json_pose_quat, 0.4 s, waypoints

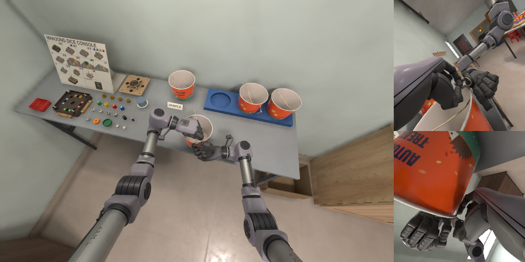R 497 10 944, 9 74 66, -6 67 -74, 5, tips 16 32 108, 22 61 110, 5 44 73, -11 40 65, -27 37 59. L 528 -16 942, -13 -56 -82, 18 80 -57, 0, tips 14 -42 108, 21 -48 109, 5 -45 63, -12 -43 56, -28 -40 51. Base. Head 0 62. Camera 224 0 1596, 47 0 -88, 0 -100 0
{"right": {"position": [0.497, 0.010, 0.944], "rotation": [0.911, -0.408, 0.052, 0.010], "gripper": 0.005, "thumb": [0.016, 0.032, 0.108], "index": [0.022, 0.061, 0.110], "middle": [0.005, 0.044, 0.073], "ring": [-0.011, 0.040, 0.065], "little": [-0.027, 0.037, 0.059]}, "left": {"position": [0.528, -0.016, 0.942], "rotation": [0.035, -0.106, -0.948, 0.299], "gripper": 0.000, "thumb": [0.014, -0.042, 0.108], "index": [0.021, -0.048, 0.109], "middle": [0.005, -0.045, 0.063], "ring": [-0.012, -0.043, 0.056], "little": [-0.028, -0.040, 0.051]}, "base": [0.000, 0.000, 0.000], "head": [0.001, 1.083]}

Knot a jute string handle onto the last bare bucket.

{"right": {"position": [0.495, 0.010, 0.944], "gripper": 0.004, "thumb": [0.016, 0.033, 0.108], "index": [0.022, 0.060, 0.110], "middle": [0.005, 0.044, 0.074], "ring": [-0.012, 0.040, 0.065], "little": [-0.027, 0.037, 0.060]}, "left": {"thumb": [0.016, -0.049, 0.104], "index": [0.020, -0.042, 0.105], "little": [-0.027, -0.040, 0.051]}}
